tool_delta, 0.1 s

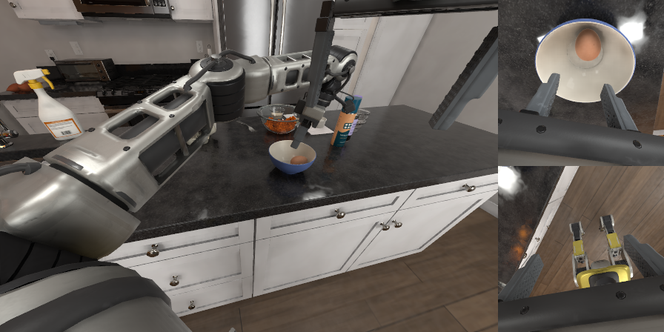R 131 54 184, 0 100 0, 84 0 -54, 110. L 147 242 458, -26 96 8, -33 -1 -94, 57. Camera 353, 0 60 80, 100 0 0

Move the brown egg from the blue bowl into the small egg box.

R500500500 L521503500498507488500
